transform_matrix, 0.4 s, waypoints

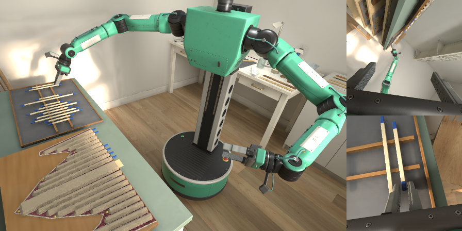R 605 -750 27, 48 -14 -87, -28 -96 0, 15. L 566 335 127, 26 -96 -8, 57 8 82, 110. Base. Camera 1116 455 628, -69 -45 -57, -59 80 8
right matrix: 0.831 -0.282 0.479 0.605 -0.243 -0.959 -0.144 -0.750 0.501 0.003 -0.866 0.027; gripper: 0.015
left matrix: 0.784 0.566 0.256 0.566 0.257 0.079 -0.963 0.335 -0.565 0.821 -0.083 0.127; gripper: 0.110
base: 0.000 0.000 0.000

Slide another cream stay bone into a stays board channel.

right matrix: 0.831 -0.283 0.479 0.605 -0.243 -0.959 -0.144 -0.750 0.501 0.003 -0.866 0.028; gripper: 0.000
left matrix: 0.784 0.566 0.256 0.566 0.257 0.080 -0.963 0.335 -0.565 0.821 -0.082 0.127
